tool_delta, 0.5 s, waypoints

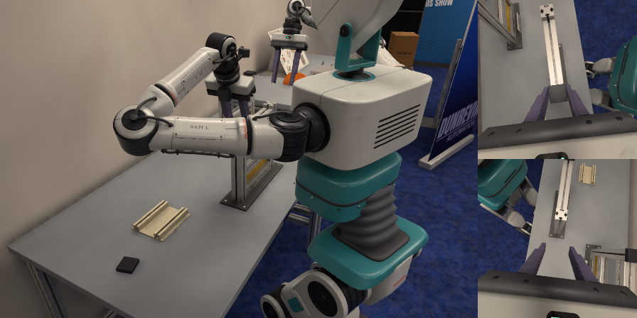R 161 360 1238, -17 93 -32, -88 0 47, 60. L -4 403 929, 16 94 31, 88 0 -47, 43. Base. Camera 682, -1 49 87, 100 1 0

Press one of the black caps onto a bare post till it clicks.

R500500500 L499501504500499500490 B500500500
